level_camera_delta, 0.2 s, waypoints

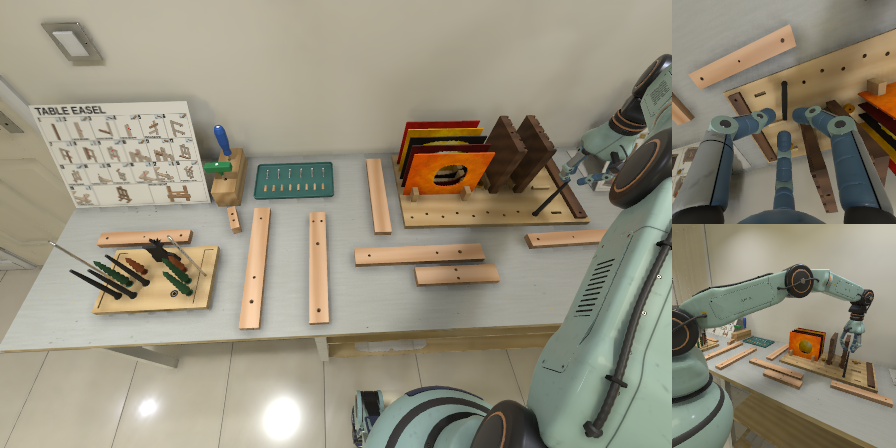R 608 550 505, 0 100 0, -67 0 74, 24, tips 0 -20 147, 17 10 147, -17 10 146. Base. Camera 742, 0 84 55, 100 0 0

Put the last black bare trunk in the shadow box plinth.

R499513501501502499501i500500500m500500500 B500500500
